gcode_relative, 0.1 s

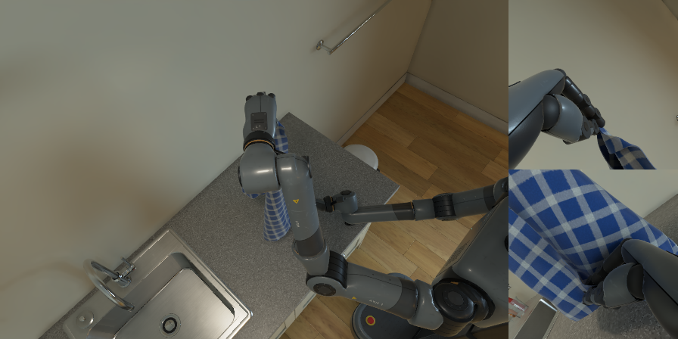R 609 185 1009, 3 99 -10, 100 -3 0, 0, tips 16 39 125, 24 52 125, 6 53 126, -13 47 121. L 657 205 1633, 50 -51 -70, -50 50 -71, 0, tips 13 -42 123, 23 -45 123, 6 -50 126, -13 -47 121. Camera 250 567 2276, 42 -30 -86, -71 -70 -11

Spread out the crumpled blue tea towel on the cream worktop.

G4 P0
